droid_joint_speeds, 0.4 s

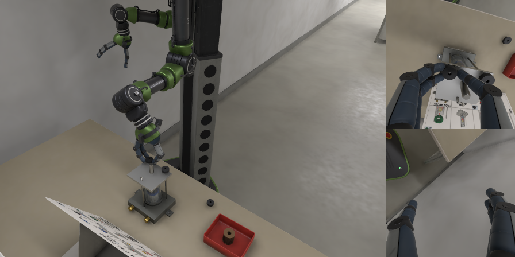R joints 0 -40 142 0 -111 0, 270 -220 272, 52 0 -85, 85 0 52, 126, tips 0 -75 146, 12 74 147, -12 74 147. L joints 40 -11 108 -40 -94 -96, 274 476 184, 0 0 -100, -62 79 0, 22, tips 0 20 145, 12 -20 146, -12 -19 146. Torso joints 816. Base. Camera 442 1222 882, -33 -73 -59, -92 38 4

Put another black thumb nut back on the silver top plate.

[0.00, 0.00, 0.00, 0.00, 0.00, 0.00, 0.00, 0.000, 0.000, 0.000, 0.000, 0.000, 0.000, 0.000, 0.000, 0.000, 0.20, -0.03, 0.34, 0.02, -0.05, -0.43, 0.71, 0.000, 0.013, 0.000, 0.000, -0.013, 0.000, 0.000, -0.018, 0.000, 0.000, 0.000, 0.000, 0.000]
